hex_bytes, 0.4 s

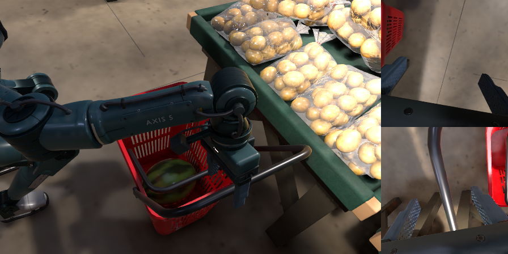R 121 485 233, 14 96 -23, -45 27 85, 78. L -320 432 975, 0 100 0, -51 0 86, 110. Camera 1271, 9 79 60, 99 -11 0

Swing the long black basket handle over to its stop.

8C387D53A80F80E8081A7800800800800800800000
